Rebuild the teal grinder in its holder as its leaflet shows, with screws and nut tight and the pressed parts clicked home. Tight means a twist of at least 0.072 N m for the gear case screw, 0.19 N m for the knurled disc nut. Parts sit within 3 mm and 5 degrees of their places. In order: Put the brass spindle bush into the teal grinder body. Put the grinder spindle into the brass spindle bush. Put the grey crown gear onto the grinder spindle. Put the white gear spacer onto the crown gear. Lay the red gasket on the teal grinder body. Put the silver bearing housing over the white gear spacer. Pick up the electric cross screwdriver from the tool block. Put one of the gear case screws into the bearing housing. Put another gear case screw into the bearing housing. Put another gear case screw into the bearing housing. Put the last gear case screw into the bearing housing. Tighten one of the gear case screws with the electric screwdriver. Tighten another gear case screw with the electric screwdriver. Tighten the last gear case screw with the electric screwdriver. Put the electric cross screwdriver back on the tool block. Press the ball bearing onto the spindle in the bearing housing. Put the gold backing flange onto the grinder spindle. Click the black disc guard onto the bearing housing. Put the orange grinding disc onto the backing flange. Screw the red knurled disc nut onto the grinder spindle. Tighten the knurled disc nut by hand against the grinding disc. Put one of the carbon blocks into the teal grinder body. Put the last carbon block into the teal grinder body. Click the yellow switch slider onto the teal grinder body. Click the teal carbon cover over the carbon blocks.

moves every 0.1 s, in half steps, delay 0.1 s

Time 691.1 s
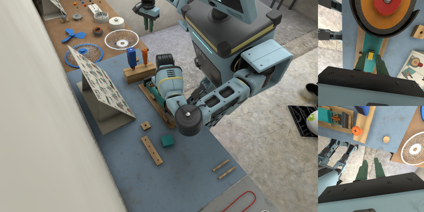C554 R487651495500600500415500553020e499618568 L508694415500600499414500448028e530645341

L500456488500522500505
L500458479500528500500
L500464472500534500506
L499472465500536500500
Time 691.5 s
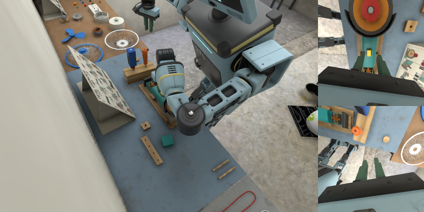C554 R487651495500600500415500553020e499618568 L508685411500600499406500465040e530640339

L500476459500538500506
L502480455501538498500
L502482455501536498505
L503486454500536500500
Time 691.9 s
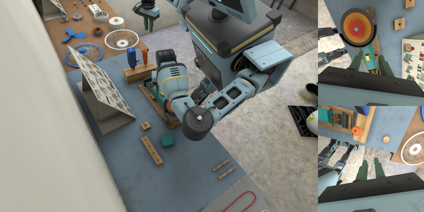C554 R487651495500600500415500553020e499618568 L508680402500600500400500493051e534636332

L504490452498538499504
L503494449498538499500
L504498447500538500503
L504502447500538500500
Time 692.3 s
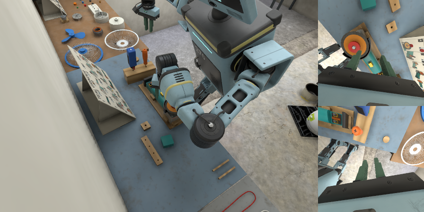C554 R487651495500600500415500553020e499618568 L509678392500600499402500521058e541634325

L506506448500536500503
L505506446500536500500
L505506446500538500503
L505506443500538500500
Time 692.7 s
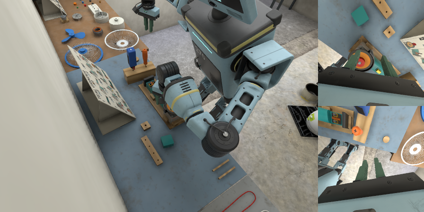C554 R487651495500600500415500553020e499618568 L510679380500600500412500547064e550634317

L505506441500538500503
L507506442500538500500
L508508445498536499500
L506516448498536499500
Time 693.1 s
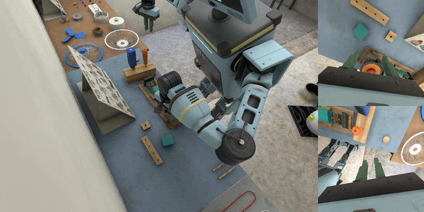C554 R487651495500600500415500553020e499618568 L511680368500600500429500570067e561634311

L504526452500538500503
L505540455500538500500e538506485
L507552458500536500500
L505560466500534500500
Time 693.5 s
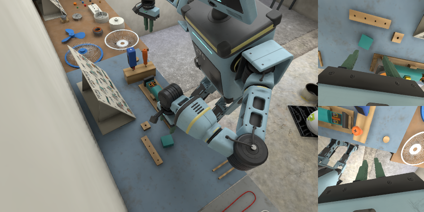C554 R487651495500600500415500553020e499618568 L512687358500600500451500587070e569635307

L503564474500528500500
L504562481500520500500
L505558487500514500500
L504552493500508500500
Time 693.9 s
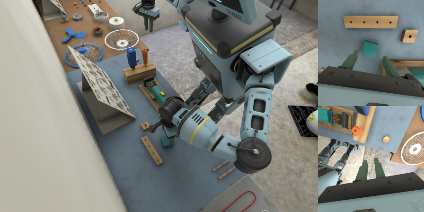C554 R487651495500600500415500553020e498619568 L513700352500600500468500595070e574640306

L502548497
L498538499
L497532501
L500522500
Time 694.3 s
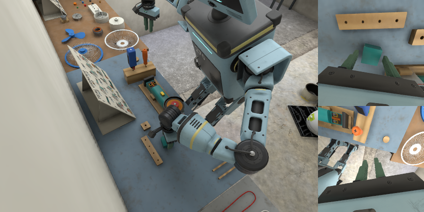C554 R487651495500600500415500553020e498619568 L514710352500600500470500596070e575644307

L500512500
hold
L500502500
hold
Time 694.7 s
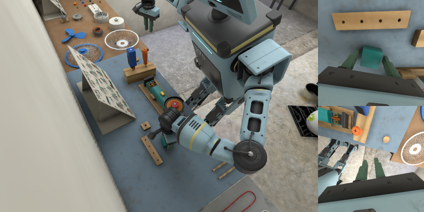C554 R487651495500600500415500553020e498619568 L514712352500600500470500596070e575645307

L500500500
L500500500500500500492
hold
hold
L500500500500500500492
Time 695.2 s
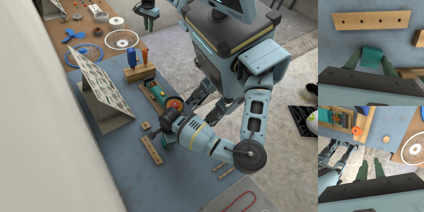C554 R487651495500600500415500553020e498619568 L514712352500600500470500596062e575645307

hold
L500500500500500500492
hold
L500500500500500500492
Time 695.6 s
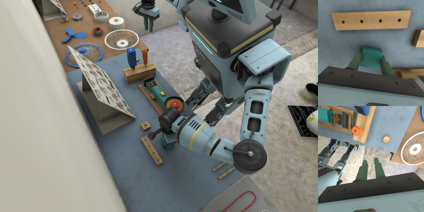C554 R487651495500600500415500553020e498619568 L514712352500600500470500596050e575645307

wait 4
L500496500
L499490502
L499480502
L499468502500498500500
L500452504500494500500
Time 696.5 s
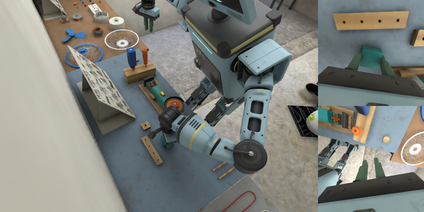C554 R487651495500600500415500553020e498619568 L513710352500600500470500596050e575645307

L499440506500492500500e493470496
L496430511500488500500
L495424518498482499500
L494428527498476499500
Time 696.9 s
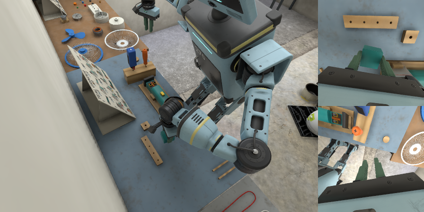C554 R487651495500600500415500553020e498619568 L513698353500600500464500593050e574639306

L493438533500472500500
L489454540500470500500
L489468544500468500500
L488480550500466500500
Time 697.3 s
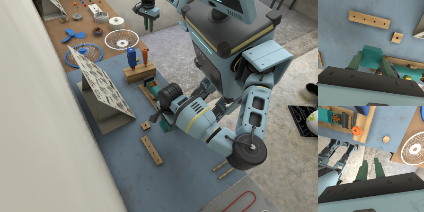C554 R487651495500600500415500553020e498619568 L511684360500600499446500584050e567635308

L486486554502464501500
L486488554500464500500
L486488554500464500500
L488488555500464500500e454492529
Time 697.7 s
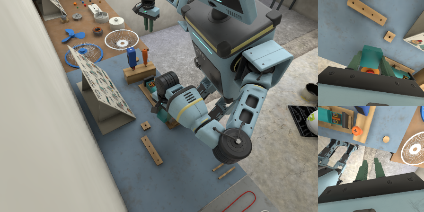C554 R487651495500600500415500553020e498619568 L509681370500600500428500570050e557635313

L488488555502464501500
L486488554502464501500
L486492554500464500500
L485492556500464500500
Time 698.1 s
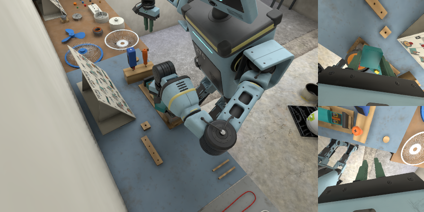C554 R487651495500600500415500553020e499618568 L506678383500600500411500545050e547634319

L486494558500464500500
L486496561500464500500
L487500564500464500500
L487502564502464501500
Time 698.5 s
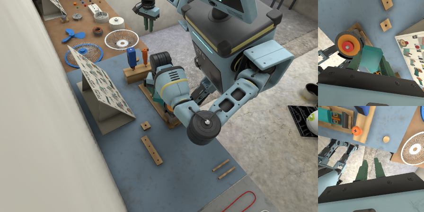C554 R487651495500600500415500553020e499618568 L503677396500600499402500519050e537634328

L488504562501464503500
L489504560499464502500
L488504562500464500500
L488504562500464500500
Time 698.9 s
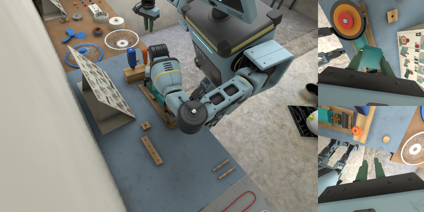C554 R487651495500600500415500553020e499618568 L500677409500600499400500492050e529635339

L488506562500464500500
L487510564502466501500
L484518565502468501500
L485526560500472500500
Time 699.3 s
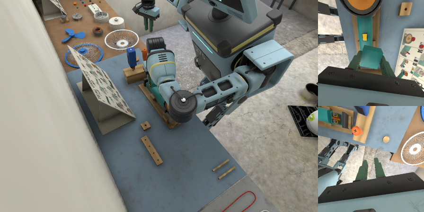C554 R487651495500600500415500553020e499618568 L498679421500600499405500469050e522636351

L488534555500478500500
L491540545499484502500
L493542533501488503500
L496538519
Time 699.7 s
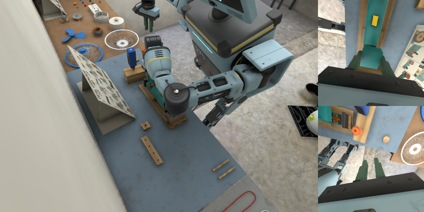C554 R487651495500600500415500553020e499618568 L495686435500600499413500450050e519639363

L498530508
L498518503500500500500
L499510502
hold
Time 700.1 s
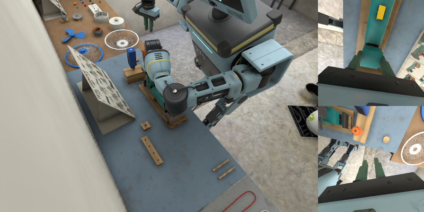C554 R487651495500600500415500553020e499618568 L494693437500600499415499448050e519643365

hold
hold
L501500498
L501502498
L503504499
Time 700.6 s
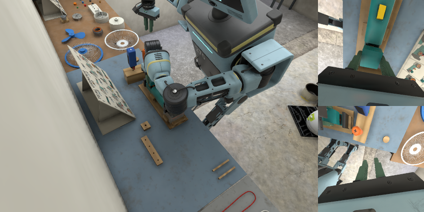C554 R487651495500600500415500553020e499618568 L494693437500600499415500448050e519643365

L503506499500498500500
L501508498
L500508500
L500508500
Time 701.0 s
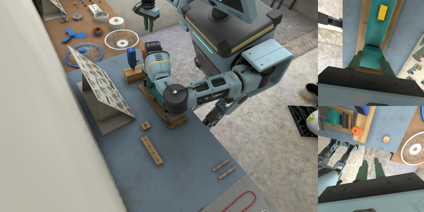C554 R487651495500600500415500553020e499618568 L494695437500600499415500447050e519644365

L500510500
L498510499
L498508499
L500506500
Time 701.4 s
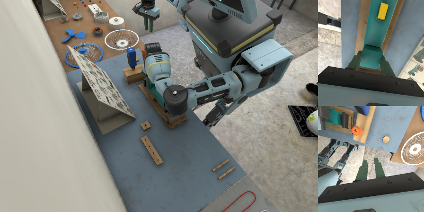C554 R487651495500600500415500553020e499618568 L494697437500600499415499447050e519645365

L500506500
L500506500
L500506500
L500506500
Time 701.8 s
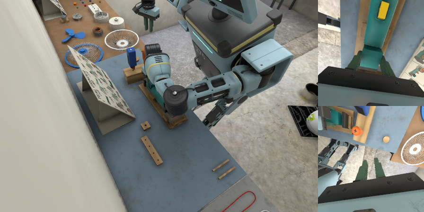C554 R487651495500600500415500553020e499618568 L494698437500600499415500447050e520645365

L500506500
L500506500
L500506500
L500506500
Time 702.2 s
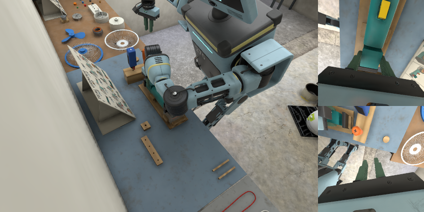C554 R487651495500600500415500553020e499618568 L494699437500600499415500447050e520646365

L500506500
L501506498
L501506498
hold
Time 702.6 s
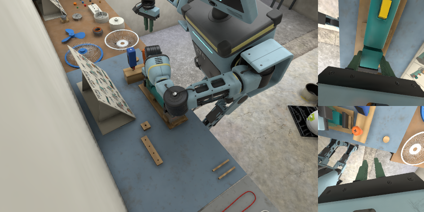C554 R487651495500600500415500553020e499618568 L494700437500600500415500447050e520647365

L500500500500500500500
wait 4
L501498498498500499500
hold
L500500500500500500500
hold
L501500498498500499500
hold
hold
hold
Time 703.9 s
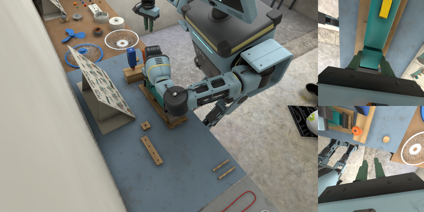C554 R487651495500600500415500553020e499618568 L494700437500600500415500447050e520647365

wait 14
L499498497
hold
hold
hold
hold
hold
hold
hold
hold
L500500500498500499518
hold
L500500500
hold
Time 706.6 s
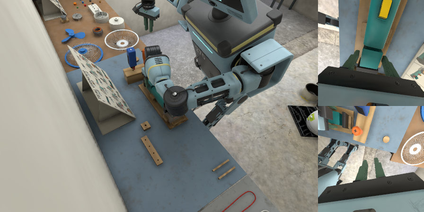C554 R487651495500600500415500553020e499618568 L494700437500600500415500447068e520647365

hold
hold
R499500502500502500504 L500494500
R496500507500506500516 L500488500
R492500514500510500500 L500480500
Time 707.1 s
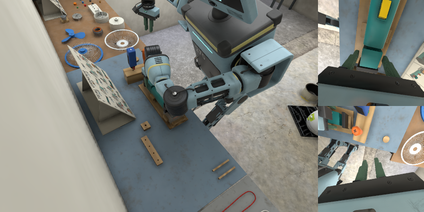C554 R487651495500600500416500554028e499618568 L494699437500600499415500447068e520647365

R491500520500514500519 L503472499500500500505
R487498527500518500500 L503458495500502500500
R484498532500522500525 L504446489500504500500
R482498536500524500500 L507434483500508500500
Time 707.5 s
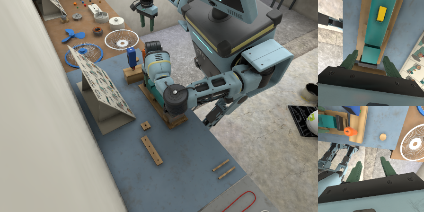C554 R485651500500600500423500563061e502619571 L495692436500600499415500448073e519643364

R480498535500526500525 L510430478498512499506
R480498535500526500500 L513430473498516499500e500440472
R482500536502524501516 L518436469500522500504
R485498531502520501500 L521444463500526500500e510454462
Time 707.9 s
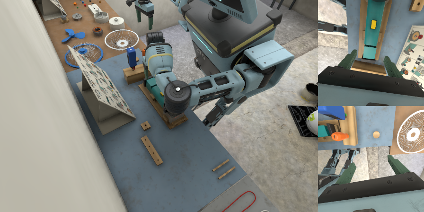C554 R481651508500600499436501577100e508621574 L497677431500600499410499457083e519634360

R490498522500516500504 L522456462499530497504e513458461
R492500514500512500500 L520466461499532497500
R492500509 L520474461501534498503
R495500504500502500500 L520476461500536500500
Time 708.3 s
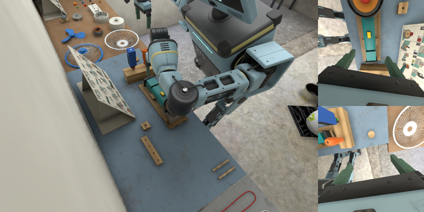C554 R478651512500600500445501583109e512622576 L502668423500600499402500479090e521625351

R500500500 L517478461500536500503e521474463
L517478461500536500500
L518478460498534499504
L520480461499534497500e524476465
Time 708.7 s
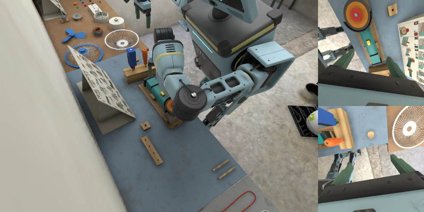C554 R478650513500600500445501584109e512622576 L506663414499600499400499506097e526621343

L521478463501536498500e528462463
L522480462500536500500
L522484462500536500505
L519484462500536500500
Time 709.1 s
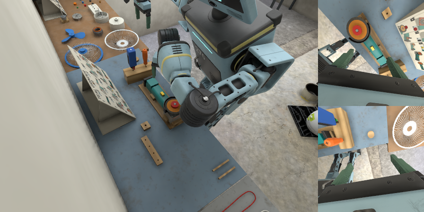C554 R478651513501600500445501584109e512622576 L509659407500600499404500529097e532616335

L519488462499534497500
L520490461499534497500e529498468
L517494461500536500504e535488467
L517494461500536500500
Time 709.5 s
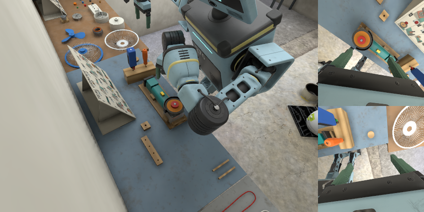C554 R478650513500600499445501584109e512622576 L514656398500600499417500556106e538616328

L520494461500534500500
L519494462500534500500
L518494464498534499503
L517496470498528499500e532488476
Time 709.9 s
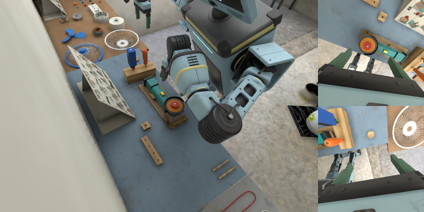C554 R478650513500600500445501584109e512622576 L518655390499600500435500576109e545616321

L514498476501522498500e532478479
L508498482501516498500
L504498489500510500500
hold
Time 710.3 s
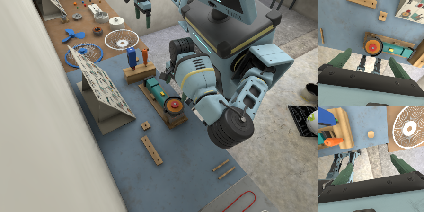C554 R478650513500600499445501584109e512623576 L520654385500600500447500585109e551614316

hold
hold
hold
hold
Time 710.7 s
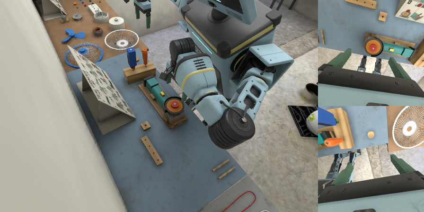C554 R478650513500600500445501584109e512623576 L521654384500600500448500585109e552614316

hold
hold
hold
hold
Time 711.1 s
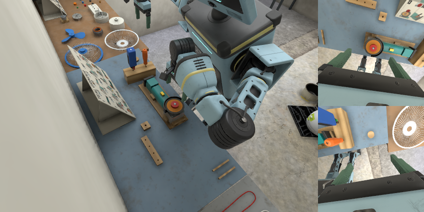C554 R478650513500600500445501584109e512623576 L521654384500600500448500585109e552614316

done
